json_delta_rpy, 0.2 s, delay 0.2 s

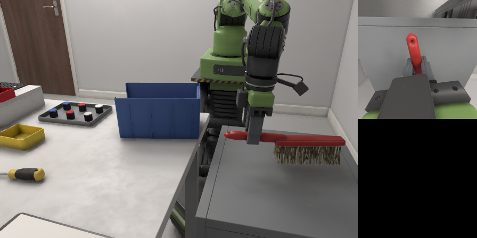R 560 116 64, 0 -4 -100, -98 -20 0, 21. Camera 1198 106 380, -88 -24 -40, -26 97 -1

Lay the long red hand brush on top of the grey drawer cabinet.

{"arm": {"position": {"x": 0.4, "y": -0.3, "z": -3.4}, "grip": 0.00}}
